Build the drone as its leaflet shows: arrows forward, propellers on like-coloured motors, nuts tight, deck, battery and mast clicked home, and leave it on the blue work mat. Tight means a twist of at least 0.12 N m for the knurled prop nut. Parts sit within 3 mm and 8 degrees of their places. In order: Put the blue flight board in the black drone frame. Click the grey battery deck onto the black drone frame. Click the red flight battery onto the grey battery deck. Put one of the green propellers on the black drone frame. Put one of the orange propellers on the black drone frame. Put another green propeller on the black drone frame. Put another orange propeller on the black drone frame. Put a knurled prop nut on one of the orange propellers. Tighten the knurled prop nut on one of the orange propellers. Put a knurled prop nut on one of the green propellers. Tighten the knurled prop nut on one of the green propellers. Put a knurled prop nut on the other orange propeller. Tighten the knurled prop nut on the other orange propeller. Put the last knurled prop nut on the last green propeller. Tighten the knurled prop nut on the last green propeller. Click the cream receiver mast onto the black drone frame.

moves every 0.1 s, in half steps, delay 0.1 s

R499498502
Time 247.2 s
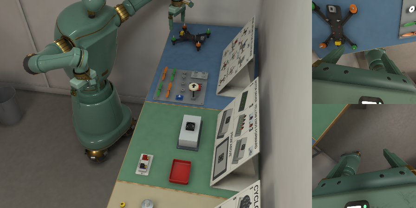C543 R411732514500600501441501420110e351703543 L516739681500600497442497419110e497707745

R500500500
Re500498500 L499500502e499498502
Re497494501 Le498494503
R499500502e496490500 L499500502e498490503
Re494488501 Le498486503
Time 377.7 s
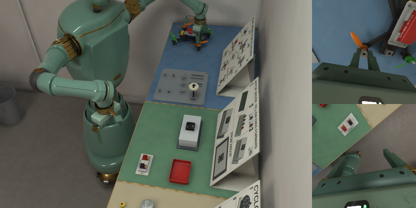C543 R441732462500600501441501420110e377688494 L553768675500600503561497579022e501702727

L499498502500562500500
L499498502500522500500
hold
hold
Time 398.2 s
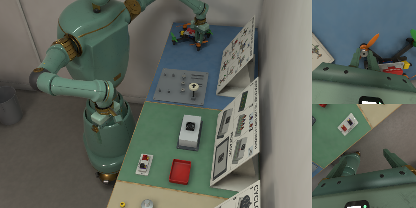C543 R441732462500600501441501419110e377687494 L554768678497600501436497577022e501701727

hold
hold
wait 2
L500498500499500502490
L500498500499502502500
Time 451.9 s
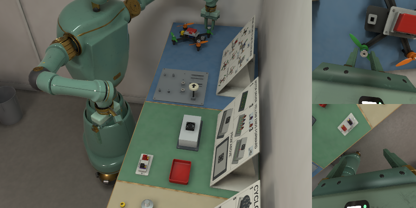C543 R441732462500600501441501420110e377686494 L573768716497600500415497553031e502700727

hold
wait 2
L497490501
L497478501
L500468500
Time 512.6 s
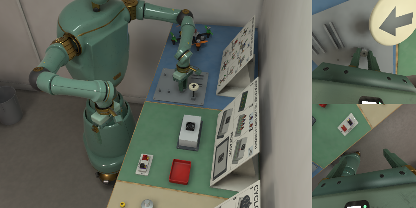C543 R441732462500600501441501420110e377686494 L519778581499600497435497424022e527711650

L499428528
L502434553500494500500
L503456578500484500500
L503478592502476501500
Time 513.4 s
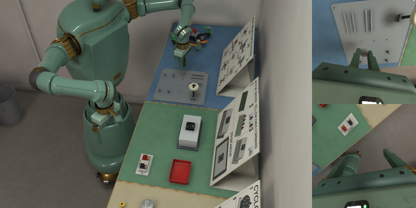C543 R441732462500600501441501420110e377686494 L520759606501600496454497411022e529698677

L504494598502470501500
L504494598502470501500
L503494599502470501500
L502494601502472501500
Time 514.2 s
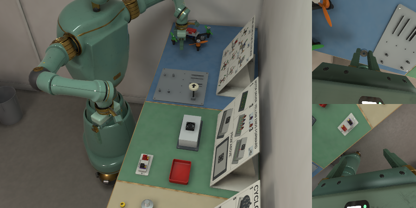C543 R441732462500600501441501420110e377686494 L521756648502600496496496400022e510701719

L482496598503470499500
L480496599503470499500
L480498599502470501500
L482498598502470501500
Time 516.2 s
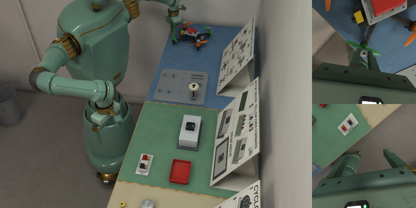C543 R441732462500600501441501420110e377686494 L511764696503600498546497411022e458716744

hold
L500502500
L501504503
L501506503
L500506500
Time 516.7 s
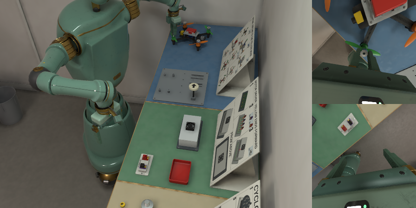C543 R441732462500600501441501420110e377686494 L512764697503600498545497411022e458716744

L500506500
L500506500
L499506502
L499506502
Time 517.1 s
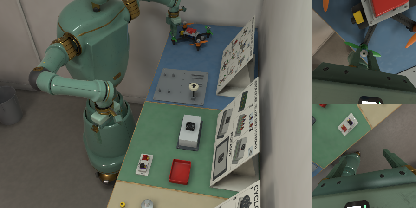C543 R440732462500600501441501420110e377686494 L512766697503600498546497411022e458717744

L500504500
hold
hold
L500502500500514500500
L500502500500534500500e499514497
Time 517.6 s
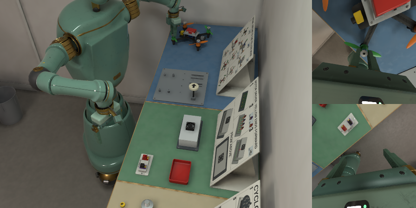C543 R440732462500600501441501420110e377686494 L511766697503600498542497409022e458717744

L500502500500564500500e498524496
L500502500500588500504e500532493
L500502500500600500500
L500500500500600500500e498536492
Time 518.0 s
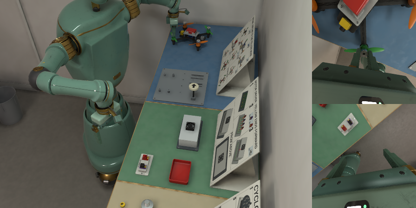C543 R440732462500600501441501420110e377686494 L511766698501600497484497401021e458722743

L500500500500600500500
L500500500500600500504e499536490
L500500500500602500500
L500500500500600500500
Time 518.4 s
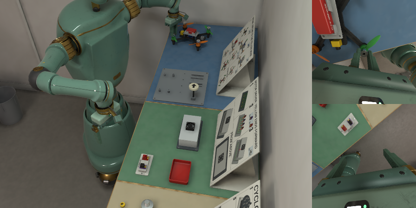C543 R441732462500600501441501420110e377686494 L512766699498600497421497439021e458729740

L500500500500600500500e500502500
L502500501500600500500e501494503
L502500501500600500500
L502500501500602500500e500500500
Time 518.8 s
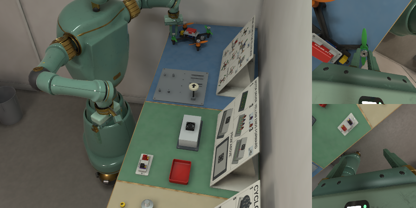C543 R440732462500600501441501419110e377686494 L514766700497600499401497510021e458730740

L502500501498602499500
L500500500498600499500e498502499
L502500501500600500500e498498503
L502500501501600498500e499494502
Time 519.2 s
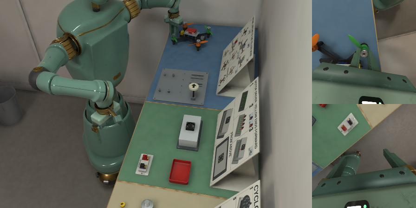C543 R440732462500600501441501419110e377686494 L516767699496600501434497575021e458730740

L500500500501602498500
L500500500500600500500e501506498
L500500500500600500500e500500500
L500500500500600500500e499496502
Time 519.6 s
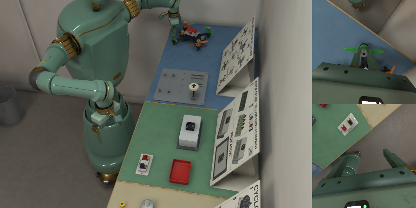C543 R441732462500600501441501419110e377686494 L516767697498600503504497600021e458730740

L500500500500602500500
L500500500500600500500e498506499
L500500500500600500500
L500500500500594500500
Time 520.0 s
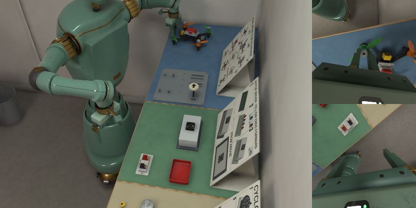C543 R441732462500600501441501420110e377686494 L515767696501600504572497570021e458731740

L500500500500560500500
hold
hold
hold
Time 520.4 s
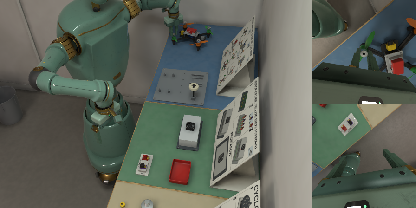C543 R440732462500600501441501420110e377686494 L515767696502600503587497549021e458732739

L498500499499500502515
L498500499499500502509
hold
hold
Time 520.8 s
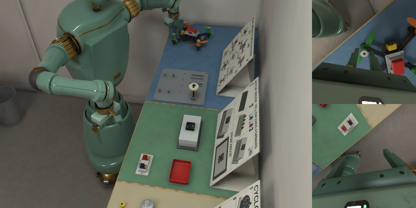C543 R441732462500600501441501420110e377686494 L515767695501600503587498549030e458732739

L500500500500492500500
L500500500500476500500e496502502
L499500502501452498500
L499500502501422498500e497478508
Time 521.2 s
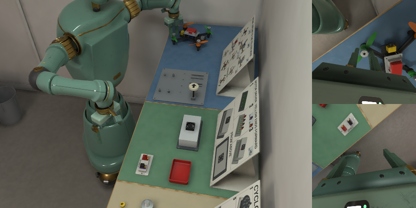C543 R441732462500600501441501420110e377686494 L515767696501600503576497564030e458731740

L500500500500406500500
L500500500500400500500e497470512
L500500500500400500500
L500498500500398500500e498470511
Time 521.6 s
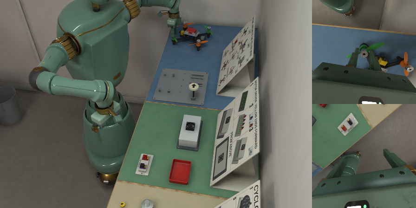C543 R441732462500600501441501420110e377686494 L516767697498600503514497599030e458724742

L499498502500398500500
L500500500500400500500e500470507
L500500500500400500500e498478506
L499500502501400498500
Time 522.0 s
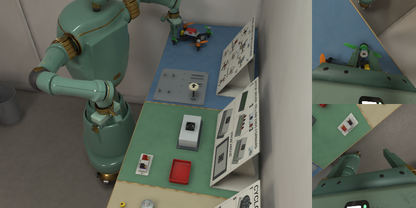C543 R440732462500600501441501420110e377686494 L516767699497600501441497581030e458718743

L499498502500398500500e500472504
L500498500500398500500
L500500500500400500500e503476502
L498500499500400500500
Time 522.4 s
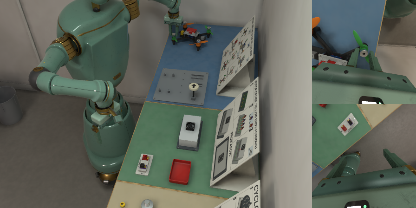C543 R441732462500600501441501420110e377686494 L514767700497600499402497518030e459711744

L500500500500398500500e503476502
L500500500500398500500
L497500501500398500500e503480499
L499498502500398500500
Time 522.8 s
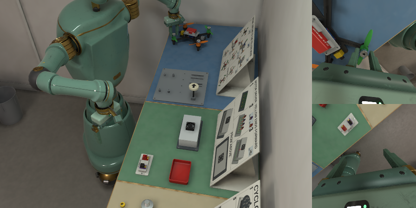C543 R441732462500600501441501420110e377686494 L513767700499600497417497444030e459706745

L500498500500400500500e502478501
L500500500500400500500
L500500500500398500500e506478499
L500500500500398500500
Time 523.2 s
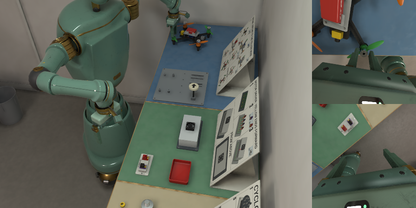C543 R441732462500600501441501420110e377686494 L512767698501600497479497402030e460700745

L499500502500400500500e504480498
L499498502500398500500
L500498500498398499500e501482498
L500500500498400499500
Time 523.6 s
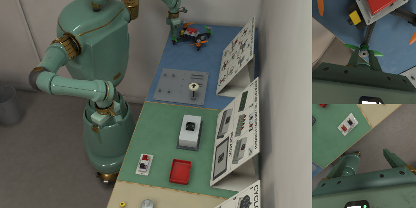C543 R440732462500600501441501420110e377686494 L512767697503600499552497415030e461696744

L500500500500398500500e504482498
L497500501500398500500
L498498499500422500500e501486498
L500498500500462500500
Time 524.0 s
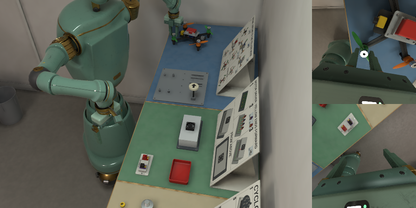C543 R441732462500600501441501420110e377686494 L513767695503600501595497469030e462691744

hold
hold
L500500500500502500495
hold
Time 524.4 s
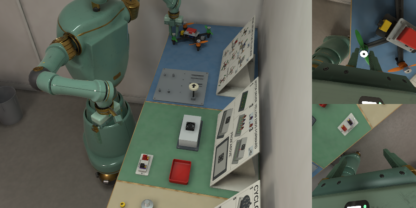C543 R441732462500600501441501420110e377686494 L513767695503600501596497473030e462691744

hold
L497498501500500500495
hold
L499498502500500500495
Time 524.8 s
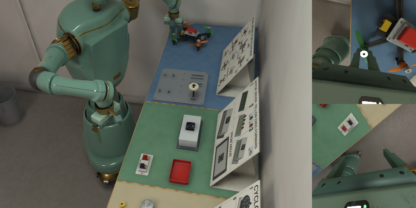C543 R441732462500600501441501420110e377686494 L513767695503600501596497473021e462691744

hold
L500500500500500500495
L498500499500508500500
L498500499500524500504
L498500499500548500500e496512502
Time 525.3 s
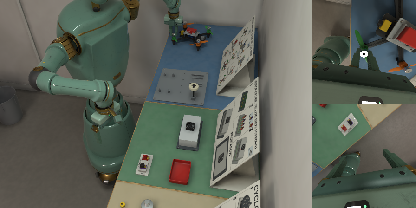C543 R441731462500600501441501420110e377686494 L513767696503600501595497468021e462692744

L498500499500576500500
L500500500500596500500e495522504
L498500499500602500500
L498500499500602500500e496524502
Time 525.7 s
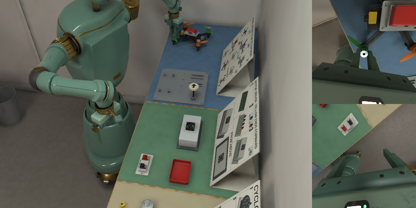C543 R441732462500600501441501419110e377686494 L512767696503600499568497427021e461695744

L498500499500602500500
L500500500500602500500e496526502
L500500500500602500500
L500500500500600500500e497528501
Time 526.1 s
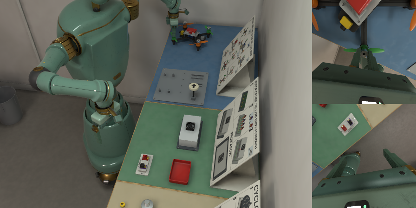C543 R440732462500600501441501420110e377686494 L511767698502600497488497401021e460700745

L500498500500600500500
L500498500500602500500e494524501
L500500500500602500500
L500498500500600500500e498526499
